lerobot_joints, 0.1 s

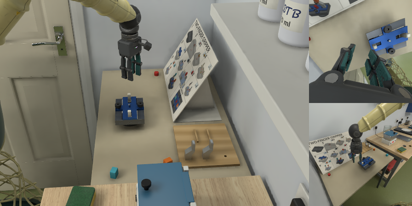R joints 138 2 42 97 -35 -56 98, 693 106 99, -1 -1 -100, -69 -72 1, 40. Torso joints 556. Camera 578 -1078 774, 14 81 -57, 98 -18 0
{"j1.pos": 138.3, "j2.pos": 2.3, "j3.pos": 42.4, "j4.pos": 97.1, "j5.pos": -34.5, "j6.pos": -56.4, "j7.pos": 98.2, "grip.pos": 36, "t1.pos": 555.7}

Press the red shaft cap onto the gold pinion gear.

{"j1.pos": 134.2, "j2.pos": -0.7, "j3.pos": 45.1, "j4.pos": 89.2, "j5.pos": -35.2, "j6.pos": -59.9, "j7.pos": 91.7, "grip.pos": 36, "t1.pos": 555.9}
